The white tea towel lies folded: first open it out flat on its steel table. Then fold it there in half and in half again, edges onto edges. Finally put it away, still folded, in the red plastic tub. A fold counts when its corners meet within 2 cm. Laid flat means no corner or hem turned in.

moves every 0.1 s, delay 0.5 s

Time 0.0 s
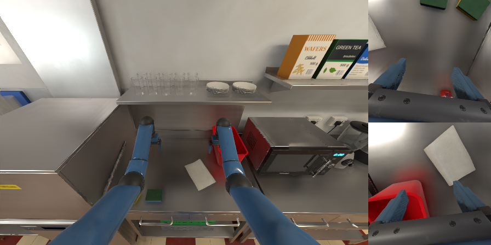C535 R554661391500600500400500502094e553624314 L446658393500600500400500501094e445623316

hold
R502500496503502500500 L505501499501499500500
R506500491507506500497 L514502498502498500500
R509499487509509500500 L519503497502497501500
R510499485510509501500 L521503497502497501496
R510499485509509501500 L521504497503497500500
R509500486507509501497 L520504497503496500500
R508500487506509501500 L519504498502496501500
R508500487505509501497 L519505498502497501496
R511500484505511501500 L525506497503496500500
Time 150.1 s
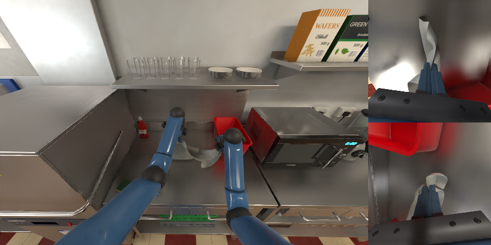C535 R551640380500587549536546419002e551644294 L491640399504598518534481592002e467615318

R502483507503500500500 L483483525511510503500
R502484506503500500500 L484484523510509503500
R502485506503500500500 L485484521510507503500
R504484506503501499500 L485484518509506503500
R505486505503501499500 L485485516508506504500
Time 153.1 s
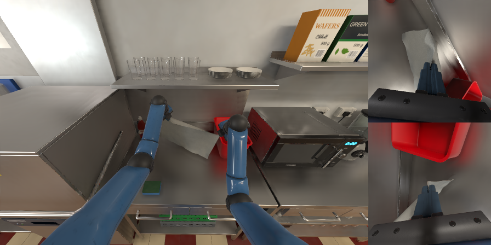C535 R553620389500579562537557427002e552636304 L470619431509583556570455556003e455604326

hold
hold
hold
hold
hold
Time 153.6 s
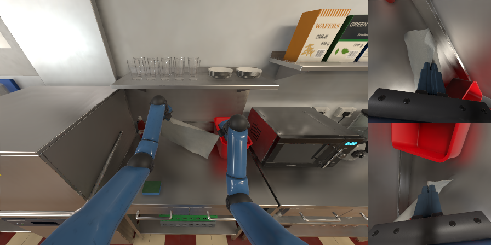C535 R553620389500579562537557427002e552636304 L470619431509583556570455556003e455604326

hold
hold
R502500501 L499501501
R506499509497502500500 L503507510504497498500
R510498518494502500500 L508513519508495496500
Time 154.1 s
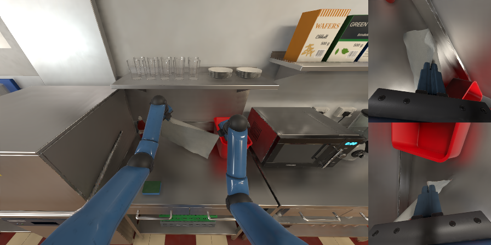C535 R553620389500579562537557427002e552636304 L470619431509583556570455556003e455604326

R511497523492502499500 L510516523509494495500
R510499522492503499500 L509517522508494495500
R507506513493502500500 L505519514506494495500
R503514502494501500500 L500521503503495496500
R498522491495501500500 L495523492499495497500
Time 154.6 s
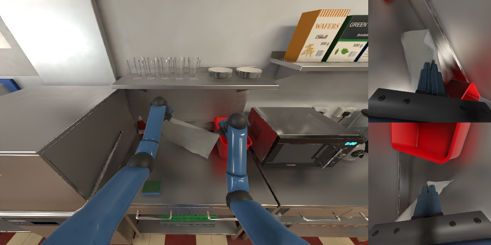C535 R554619392500580559536555425002e553635306 L472621434509580559568451555003e456604326

R494527483496501500500 L491524484497496498500
R492529478496500500500 L488525479494497499500
R490528474497500501500 L487525476491497500500
R489528473497500501500 L486525475490497500500
R489528473 L486525474491497500500
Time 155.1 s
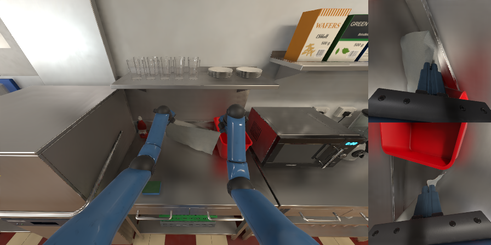C535 R557623399501588548534545417002e554626313 L475632440510573567558441556002e457607324

R490528472497501500500 L486524474491497500500
R489527472497501501500 L486524473490497500500
R489527472497500501500 L485524473490497501500
R489528472 L485524473490497501500
R489528472497500500500 L486524474490497501500
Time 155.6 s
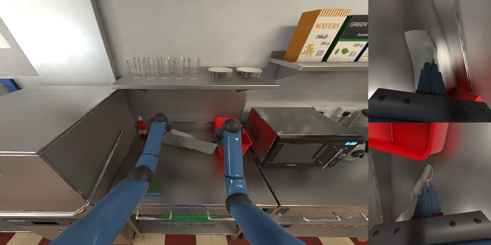C535 R551639387499590544533542415002e552637303 L469646429508582557554448566002e454617319

R489527472496500500500 L485524473490497501500
R489526472495500500500 L485522473491497501500
R488526471493500500500 L485521472491498501500
R488526470493500500500 L485521472491498501500
R488526470493500500500 L485521472491498502500
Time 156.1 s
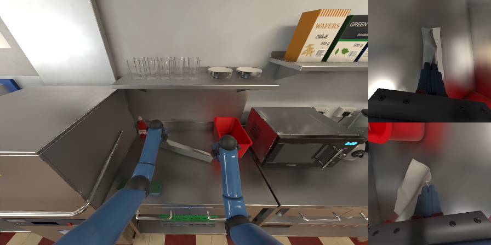C535 R545654373498591541533539414002e550648288 L462659414506591542552461576002e451626314

R488526470493500500500 L485521472491498502500
R488526471493500499500 L484521472491498502500
R488526471493501499500 L484521472491498502500
R489525471493501500500 L485521473491498501500
R489523473493500500500 L486520475491499501500
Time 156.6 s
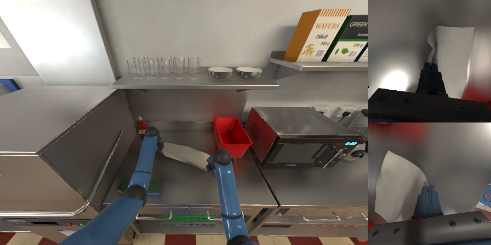C535 R538668358496595532533531411002e548655274 L455671400504596526550475583002e448633308

R490522476493500499500 L487518478493499502500
R492520478494500499500 L489517480494499502500
R493517481494500499500 L490515483494499502500
R496511488 L493509489
hold
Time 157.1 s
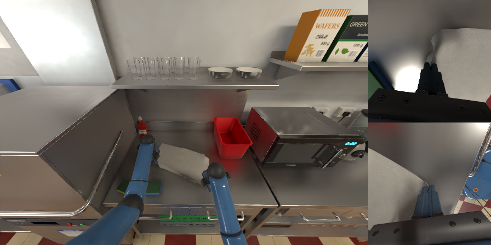C535 R530681343496598521532521408002e548659262 L447682385502600509549490587002e445639301

hold
hold
R502501498499500499500
R502499500 L500498502
R506487509503500499500 L507488513504500500500
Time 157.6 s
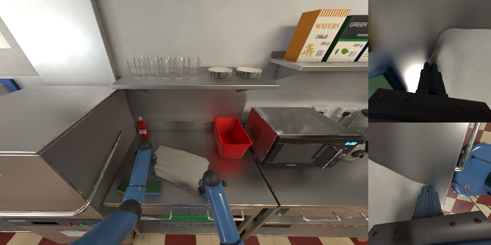C535 R526689335496599513533514406003e548660256 L443690377501600500549499587002e443643297

R512473519507500499500 L513477525508502500500
R515467524509500500500 L516472531509502500500
R515466525509501500500 L518472532509502500500
R514466525509501499500 L517472531510502500500
R513466524510500499500 L517472531510502500500
R514465524510500500500 L517472531510502499500
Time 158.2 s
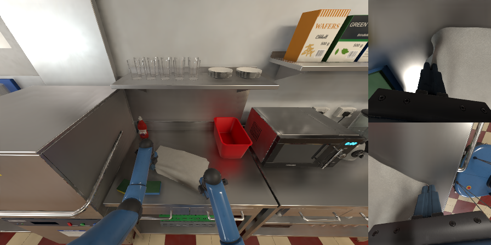C535 R528685338496599517533517407002e548660257 L445686381501600504550496587002e444642299

R514465525510500500500 L516471531510502499500
R514465526510500500500 L517471530510502500500
R514466525509501499500 L517471529509502500500
R514466525507501499500 L514470527510502500500
R514466526506500499500 L513469525510502500500
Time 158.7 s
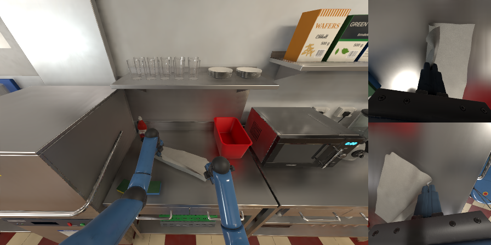C535 R535666352496594534532534412002e547658266 L455671398503598521554480582002e448634307

R514466526505501498500 L512469523510502500500
R514466526505501498500 L511468522510502500500
R515466526505500498500 L511469522510501500500
R515466525505501498500 L512469523510502500500
R515466526505501498500 L512468523510502500500
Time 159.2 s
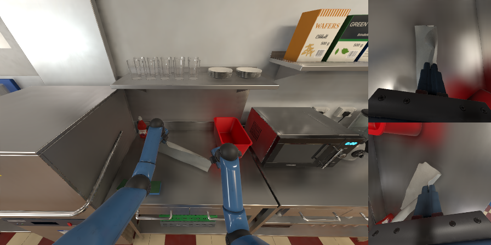C535 R542648366496587549532547418002e548653279 L463655413505592538558466574002e451625314

R514466526505501498500 L511468522510502500500
R514467525505501498500 L511470522510502500500
R514470525505500498500 L510472522510502500500
R512480523501500499500 L510482521509502501500
R511492520496501499500 L509493519507502501500
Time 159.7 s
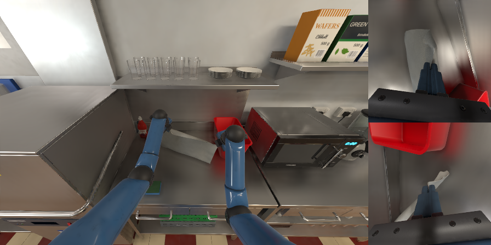C535 R550629381499582557533554422002e551643295 L470638426507584554560453564002e455617320

R511501518493501499500 L508501518506501501500
R509505516492500499500 L507504517505501501500
R505504509 L504504510503501501500
R502501502
hold
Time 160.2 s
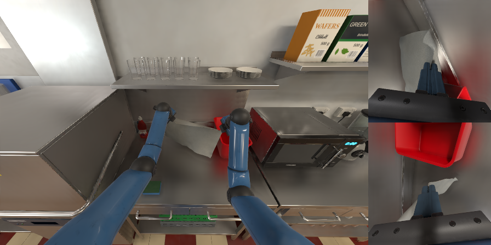C535 R557615395502580560534556424002e554631308 L476625438510573567563443553002e458608324

R500499498
hold
hold
hold
hold
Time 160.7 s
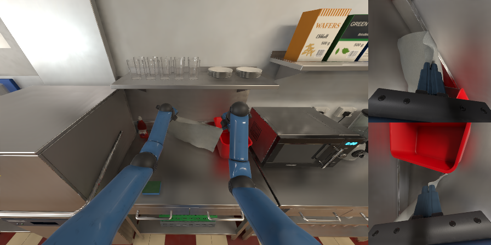C535 R560617400502585553534549420002e556624314 L479626444510570571565441548002e459603325

hold
hold
hold
hold
hold
